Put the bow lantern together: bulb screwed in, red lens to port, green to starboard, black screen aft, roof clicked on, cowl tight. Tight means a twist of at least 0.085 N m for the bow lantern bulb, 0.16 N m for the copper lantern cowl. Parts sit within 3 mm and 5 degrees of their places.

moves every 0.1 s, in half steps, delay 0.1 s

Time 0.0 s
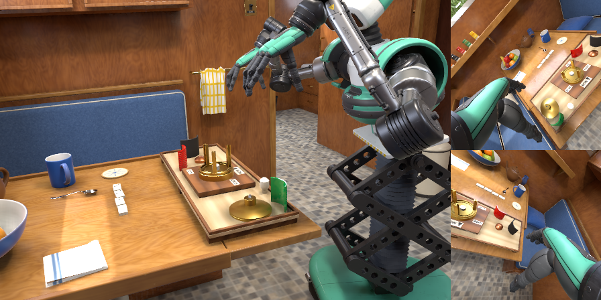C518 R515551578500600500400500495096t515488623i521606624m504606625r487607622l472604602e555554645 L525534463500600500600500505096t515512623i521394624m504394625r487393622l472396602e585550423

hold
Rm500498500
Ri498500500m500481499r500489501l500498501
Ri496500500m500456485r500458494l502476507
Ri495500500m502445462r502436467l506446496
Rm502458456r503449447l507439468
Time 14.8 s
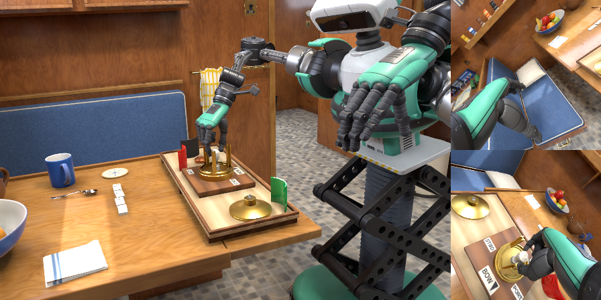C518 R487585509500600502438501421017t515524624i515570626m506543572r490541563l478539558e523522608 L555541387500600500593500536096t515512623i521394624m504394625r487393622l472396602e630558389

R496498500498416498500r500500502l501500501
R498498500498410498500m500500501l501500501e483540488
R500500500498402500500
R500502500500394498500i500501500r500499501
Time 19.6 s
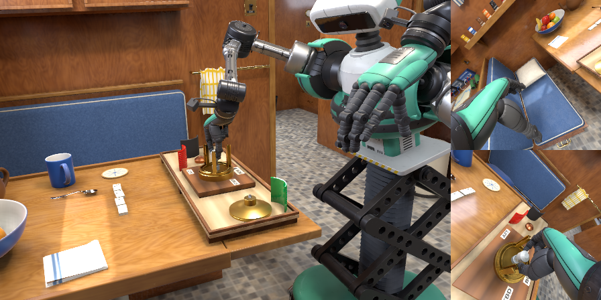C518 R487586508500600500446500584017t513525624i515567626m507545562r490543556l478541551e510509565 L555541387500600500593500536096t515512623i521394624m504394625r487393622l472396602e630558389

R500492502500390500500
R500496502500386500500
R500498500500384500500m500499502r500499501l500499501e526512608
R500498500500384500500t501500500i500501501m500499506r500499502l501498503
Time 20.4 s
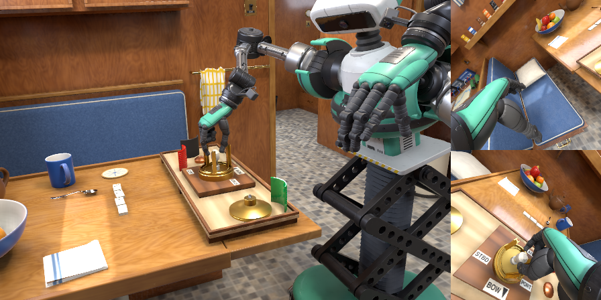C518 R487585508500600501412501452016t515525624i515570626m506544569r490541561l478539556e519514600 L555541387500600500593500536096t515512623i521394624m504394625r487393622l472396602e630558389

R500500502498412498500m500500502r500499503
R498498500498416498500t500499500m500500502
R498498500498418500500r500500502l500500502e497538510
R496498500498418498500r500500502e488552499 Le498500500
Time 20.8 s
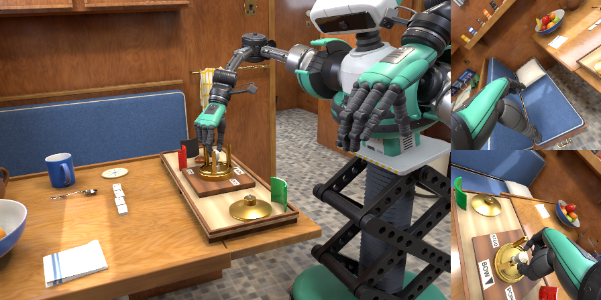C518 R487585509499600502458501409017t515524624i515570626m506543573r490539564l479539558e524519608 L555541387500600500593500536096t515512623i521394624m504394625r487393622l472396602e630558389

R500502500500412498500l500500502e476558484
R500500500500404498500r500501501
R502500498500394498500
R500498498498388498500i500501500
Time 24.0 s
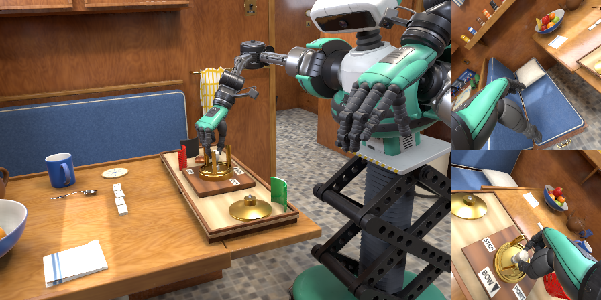C518 R487587509500600500419500442010t514529624i516564625m506545563r490542556l478542551e521525607 L555541387500600500593500536096t515512623i521394624m504394625r487393622l472396602e630558389

R502500498502612500500
R502500498502610502500e447476401
R500500498502602502500
R500498498502588500500
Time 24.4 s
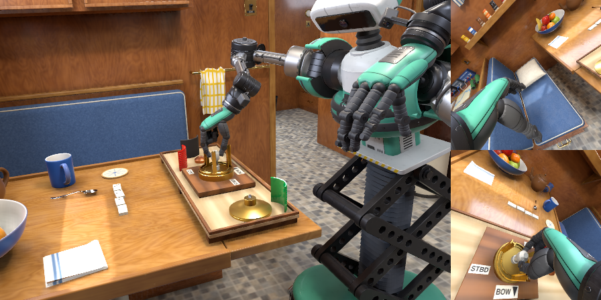C518 R487587509500600500400500505010t514529624i516564625m506545563r490542556l478542551e514523595 L555541387500600500593500536096t515512623i521394624m504394625r487393622l472396602e630558389

R500498498502578500500
R500498498502570500500t507521494r500501499e479500436
R502498498502564500500e485492439
R502498498502556500500t510521494i502481493e494474442
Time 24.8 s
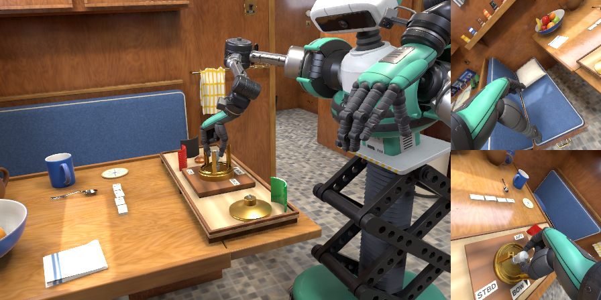C518 R487588508500600499417500555010t510529624i516563625m506545563r490543556l478542551e508522580 L555541387500600500593500536096t515512623i521394624m504394625r487393622l472396602e630558389

R502498498502552498500e500460448
R502500500500544498500t512521493e502468460
R502500500500536500500
R502500498502522500500t514521493
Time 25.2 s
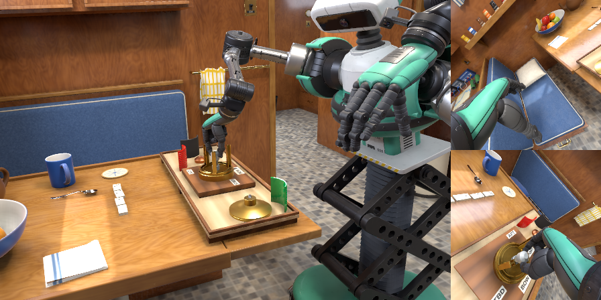C518 R487587508500600500441500581010t509529623i516563625m506545563r490543556l478542551e507516569 L555541387500600500593500536096t515512623i521394624m504394625r487393622l472396602e630558389

R502500500502510498500e501494488
hold
Rt514521493
R502500500t512519495i502484495
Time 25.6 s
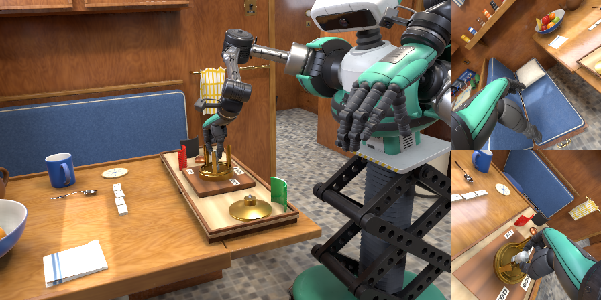C518 R486587508500600500444500583010t510529624i516563625m506545563r490543556l478542551e508515568 L555541387500600500593500536096t515512623i521394624m504394625r487393622l472396602e630558389

Rt505508498i500493498
Rt499500500i499500500
Rt500499500i500501500
Rt500498500i500501500
R502496502t500497500i500502500
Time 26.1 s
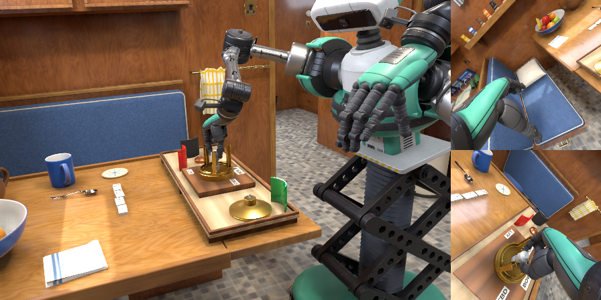C518 R487587508500600500445500583013t510527624i516565626m506545563r490543556l478542551e508515567 L555541387500600500593500536096t515512623i521394624m504394625r487393622l472396602e630558389

R502490502t500496500i500503500e502486500
R502474502t500497500i500503499e510468501
R502460502i500503499e513464505
R500444500e518452502
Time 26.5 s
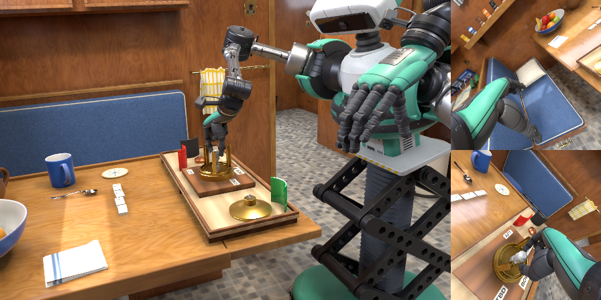C518 R487584508500600500445500583017t510524624i516568625m506545563r490543556l478542551e508513567 L555541387500600500593500536096t515512623i521394624m504394625r487393622l472396602e630559389

R500444502t502500500i499501500m500499505r500498504l501498502e518456502
R498448500t504500500m500499506r500499504l501497503e516464502
R500464500t504500501m500500506r500498507l500498505
R500482500m500500506
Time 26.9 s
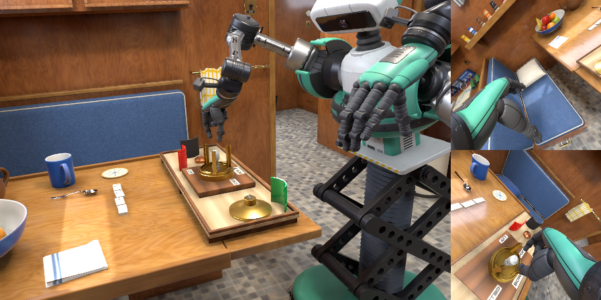C518 R487574508500600500445500583018t512524624i516569625m506544567r490541559l479539554e512504568 L555541387500600500593500536096t515512623i521394624m504394625r487393622l472396602e630558389

Rt502500500m500500505r500500504l500500502
Rt501500500m500499504r500500502l501500502
Rm500500502r500500502
hold
Rt500498501i500504501m500500503
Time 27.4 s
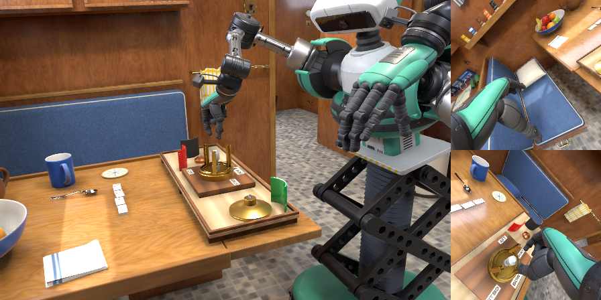C518 R487572508501600500445500583018t515524624i516569625m506543573r490541565l479539558e512503568 L555541387500600500593500536096t515512623i521394624m504394625r487393622l472396602e630558389

Rt500488502i500515503m499502518r500500501
Rt500476501i504525501m498521540l500500501
Rt501470498i505528498m498550546
Rt501475497i506521497m499552532l500500501
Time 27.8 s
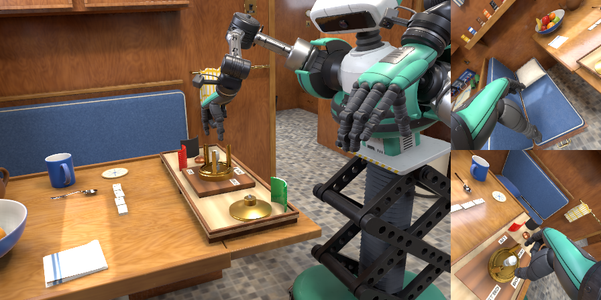C518 R487572508501600500445500583048t514507626i517589627m505552604r490541566l479539558e512503568 L555541387500600500593500536096t515512623i521394624m504394625r487393622l472396602e630558389

Ri505511498m502537513l500500501
Ri503505499m502520501
Rm502511500
Rm501507499
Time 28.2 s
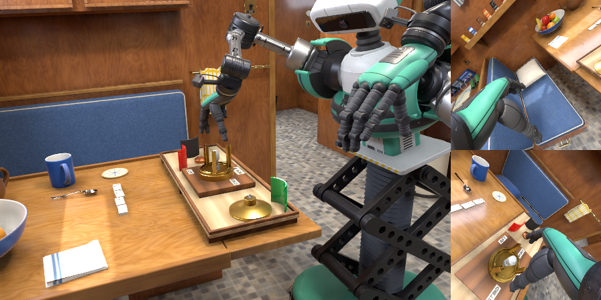C518 R487572508501600500445500583096t515488623i523606624m506602626r490541566l479539559e512503568 L555541387500600500593500536096t515512623i521394624m504394625r487393622l472396602e630558389

hold
hold
R495500507500494500500
R487500513500486500500
R475500529500474500500
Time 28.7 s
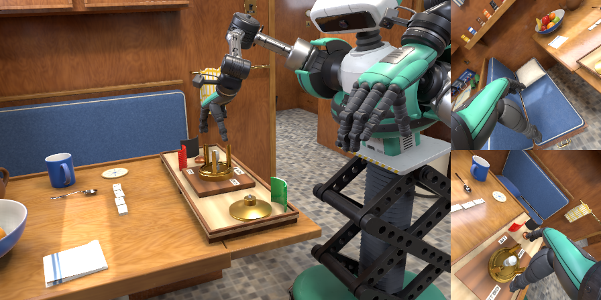C518 R486572508501600500444500583096t515488623i523606624m507606625r490541566l479539559e512503569 L555541387500600500593500536096t515512623i521394624m504394625r487393622l472396602e630558389

R462502544500462500500t500506501i501498501m500498500
R446512560498450500500t500511501i501493501m500493500
R435522571498438500500t500515501i500488501m500488500e526528608
R434532575500434500500t500513500i500488500m500488500e534536613
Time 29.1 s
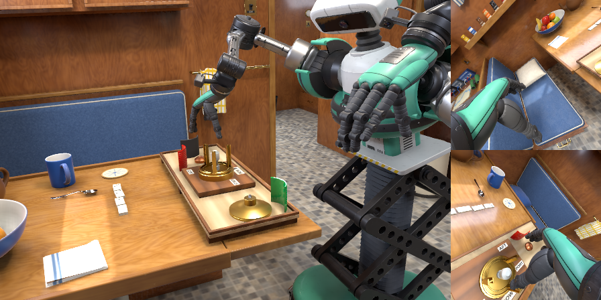C518 R479573517501600500425501566095t515494624i524603625m507604625r490541566l479539559e514505582 L555541387500600500593500536096t515512623i521394624m504394625r487393622l472396602e630558389

R437538573500434502500t499512500i500489500m500488500e536564613
R445540564500442502500t499513500i500489500m500488500e534572595
R454536555500454502500t500516500i500488500m500488500e535566579
R466528540498466502500t500514500i500489500m500488500e528550551
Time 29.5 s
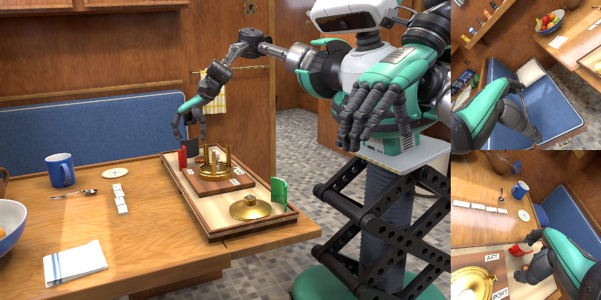C518 R466581531501600501404501527063t515510624i524587626m507588625r490541566l479539559e521516603 L555541387500600500593500536096t515512623i521394624m504394625r487393622l472396602e630558389

R477520529498478502500t500510500i500488500m500488500e522530534
R488510515500488502500t500502500i500488500m500488500
R494502505t500502500i500494500m500495500
R500500500500500500500t500502500i500496500m500495500
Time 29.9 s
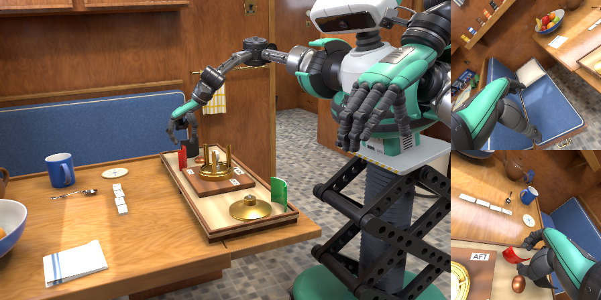C518 R461585538500600501400500509034t515524624i524572626m507573625r490541566l479539559e525523611 L555541387500600500593500536096t515512623i521394624m504394625r487393622l472396602e630558389

Rt500504499i500498499m500498499
R500500500t500501500i500498500m500498500
R500504500t500503500i500498500m500498500
R500508502t501507498i499496499m499496499r500500498l500500498
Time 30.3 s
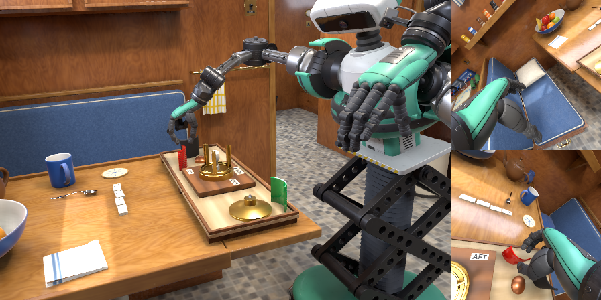C518 R461585538500600501400500509027t515526624i524568625m507569625r490541566l479539559e525523611 L555541387500600500593500536096t515512623i521394624m504394625r487393622l472396602e630558389

R500516502t501500500i500501500m500499500r500499500l501500500
R500522502t500500501i500499500m500499500r500500501l500500501
R500526500t500500501i501497501m500496501r500500501
R502528500t500503500i500496500
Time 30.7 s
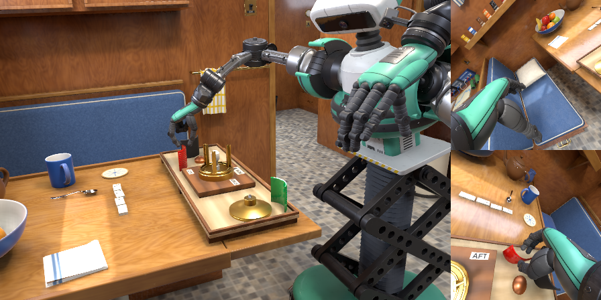C518 R461588538500600501400500509024t515528624i523567625m506566625r490540566l479539559e525524611 L555541387500600500593500536096t515512623i521394624m504394625r487393622l472396602e630558389

R502522500t500505500i500495500m500495500
R502516500t499504500i500494500m500494500
R500508500t499504500m500495500
Rt500504500i500495500m500495500
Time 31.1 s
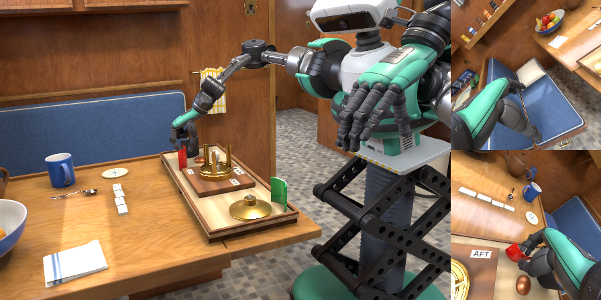C518 R461593538500600501400500509014t515532624i524561626m506560625r490540566l478539560e524525610 L555541387500600500593500536096t515512623i521394624m504394625r487393622l472396602e630558389

Rt500504500i500494500m500494500
Rt500504500i500494500m500494500
Rt500505500i500494500m500495500
Rt501505498i499497498m500498498l501500499
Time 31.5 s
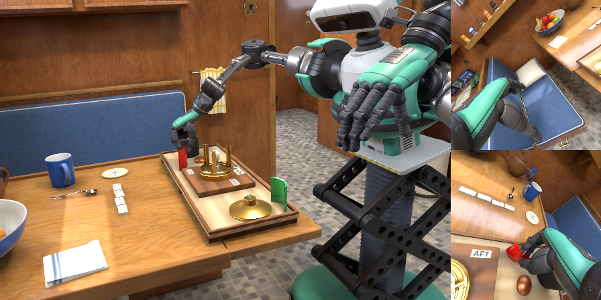C518 R461593538500600501400500509003t515535625i524554626m506553626r490540566l478539560e524525610 L555541387500600500593500536096t515512623i521394624m504394625r487393622l472396602e630558389

Rt501512496i498495498m500496497r500500497l501500498
R500492500t502518493i498493496m499493495l501500497
R500482500r500500497
R500464500t502517494i498491496m499491496r500500497l501500497
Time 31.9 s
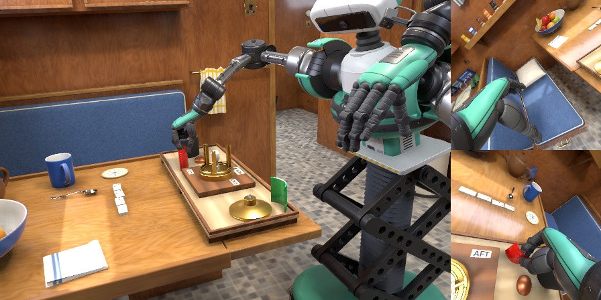C518 R461593538500600501400500509001t515537624i524553626m507553625r490540564l479539558e524525610 L555541387500600500593500536096t515512623i521394624m504394625r487393622l472396602e630558389

R500452500r500500497
R500452500r500500497l501500498
R500462500r500500497l500500498
R500478500
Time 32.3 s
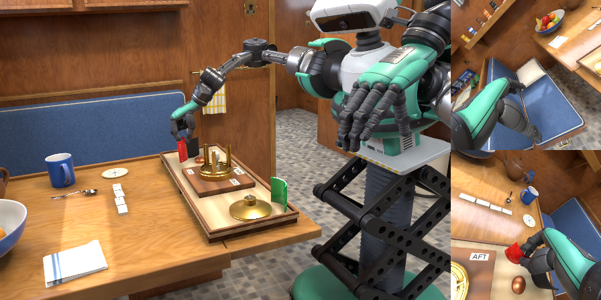C518 R461585538500600500400500509000t515538624i524553625m507553626r491540561l480539555e525524611 L555541387500600500593500536096t515512623i521394624m504394625r487393622l472396602e630558389

R500490500r500501497l500500498
hold
hold
R504492498500494500500r499501499l500501499
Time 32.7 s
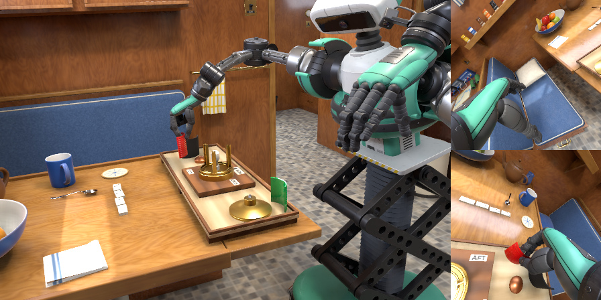C518 R461582538500600500400500509000t515538624i524553625m507553626r491541558l479539553e526523611 L555541387500600500593500536096t515512623i521394624m504394625r487393622l472396602e630558389

R512484495500486500500e511494509
R521472488498474500500
R528460483498462500500r500501499l500501499
R536446476498448500500
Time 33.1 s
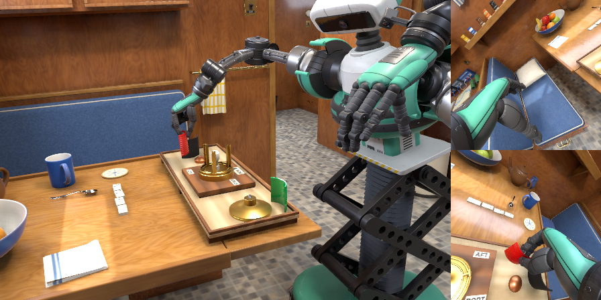C518 R463579536500600500400500499000t515538624i524553625m507553626r490541557l479540552e528523613 L555541387500600500593500536096t515512623i521394624m504394625r487393622l472396602e630558389

R541438471498438502500
R549440469498430502500
R553448466498426502500
R555460466498424502500
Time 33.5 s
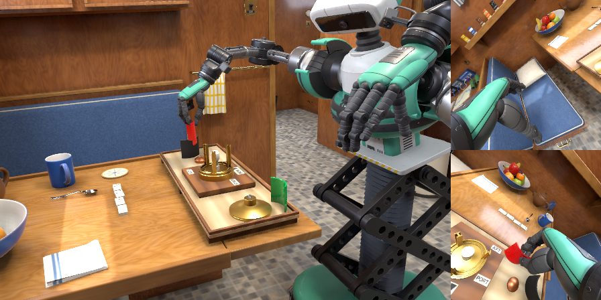C518 R471568531499600499409499459000t515538624i524553625m507553626r490542556l478541551e533524618 L555541387500600500593500536096t515512623i521394624m504394625r487393622l472396602e630558389

R553474466498424502500
R549494467500426502500e504496502
R545506469500432502500
R539512472498442500500
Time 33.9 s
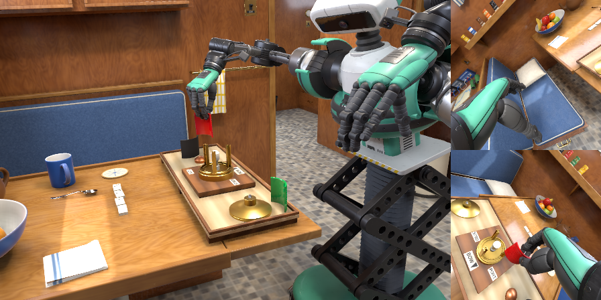C518 R482562524497600498442497418000t515538624i524553625m507553626r490542556l478541551e535525620 L555541387500600500593500536096t515512623i521394624m504394625r487393622l472396602e630558389

R534514476498454500500
R522512484498466500500
R515510490500478500500
hold
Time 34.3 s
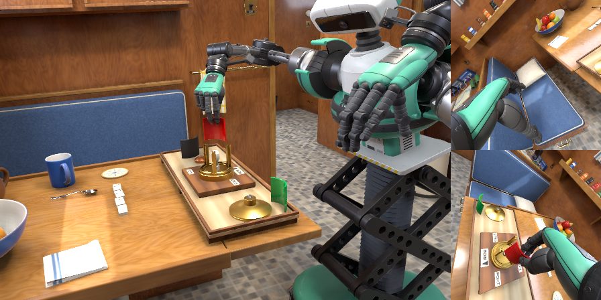C518 R488565519497600497473496404000t515538624i524553625m507553626r490542556l478541551e533525618 L555541387500600500593500536096t515512623i521394624m504394625r487393622l472396602e630558389

R502502500500496500500
R500500500
hold
hold
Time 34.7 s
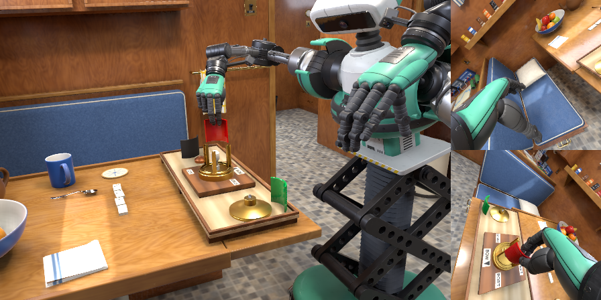C518 R489565519497600497478496402000t515538624i524553625m507553626r490542556l478541551e533525618 L555541387500600500593500536096t515512623i521394624m504394625r487393622l472396602e630558389

R500500500
R500502498
R500508498
R500512498
R500512500
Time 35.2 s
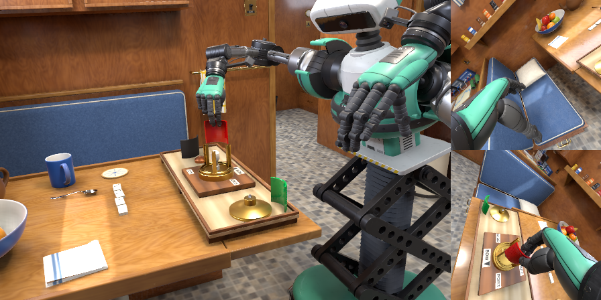C518 R489567518497600497478496402000t515538624i524553625m507553626r490542556l478541551e532525618 L555541387500600500593500536096t515512623i521394624m504394625r487393622l472396602e630558389

R500510500
R500510500
R500508498
R500504500
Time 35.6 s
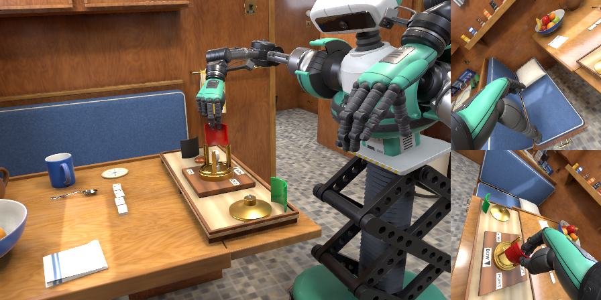C518 R489569518497600497478496402000t515538624i524553625m507553626r490542556l478541551e532526618 L555541387500600500593500536096t515512623i521394624m504394625r487393622l472396602e630558389

hold
hold
hold
R500506500
R500516500
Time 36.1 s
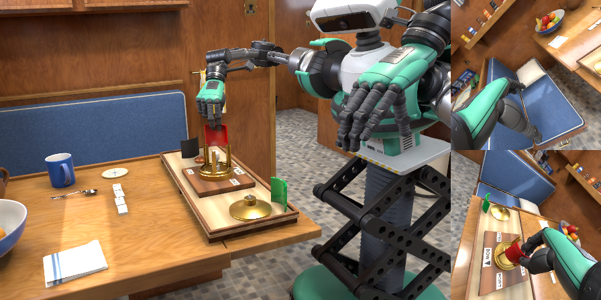C518 R489569518497600497478496402000t515538624i524553625m507553626r490542556l478541551e532526618 L555541387500600500593500536096t515512623i521394624m504394625r487393622l472396602e630558389

R500528500t503517494i498492497m499491495r500501500l500501500
R500538500
R500544502
R500544502
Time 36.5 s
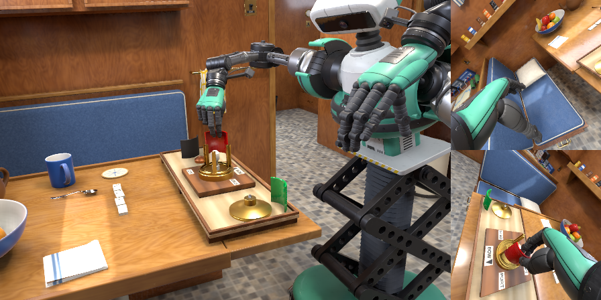C518 R489577518497600497478496402000t515538624i524553625m507553625r490543556l478542551e532528618 L555541387500600500593500536096t515512623i521394624m504394625r487393622l472396602e630558389

R502540500
R502532498
R500522498e496496498
R500514498t502513495i499494498m499493496
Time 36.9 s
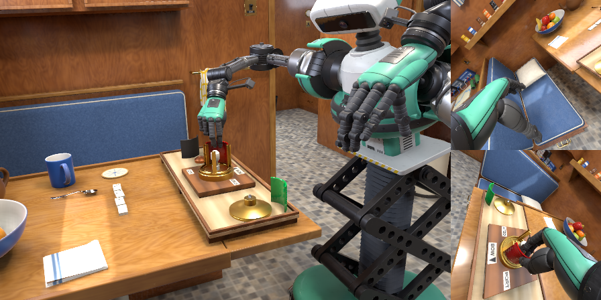C518 R489584518497600497478496402000t515537624i524553625m507553625r490543556l478542551e532529618 L555541387500600500593500536096t515512623i521394624m504394625r487393622l472396602e630558389

R500506500t501505499i500498500m500498499
R500504500t500499500i500501500m500501500
Ri500502500m500502500
Rt500499500i500503500m500502500
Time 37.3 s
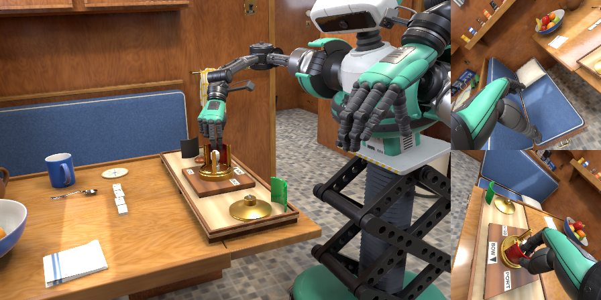C518 R489585518497600496478496402003t515536625i524554626m507554625r490543556l478542551e532528618 L555541387500600500593500536096t515512623i521394624m504394625r487393622l472396602e630558389

Rt500499500i500503500m500503500
R500500500t500495500i500507500m500507500r500499501l500499501
Rt500494500m500507500r500500503l500500503
Rt500496500r500499504l500499504
